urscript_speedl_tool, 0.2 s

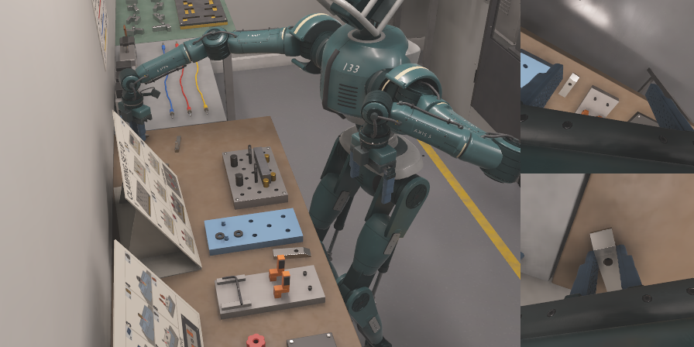R -444 1094 1768, 0 100 0, 78 0 -63, 25. L 231 882 1179, 0 100 0, 49 0 -87, 110. Base. Camera 1108, -2 58 81, 100 3 0

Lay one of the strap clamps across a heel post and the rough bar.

speedl(in_tool([0.002, 0.000, -0.061, 0.00, 0.00, 0.00]), a=5) # right
rq_move(223) # right
speedl(in_tool([0.000, 0.000, 0.000, 0.00, 0.00, 0.00]), a=5) # left
rq_move(0) # left
set_base([0.000, 0.000, 0.00])
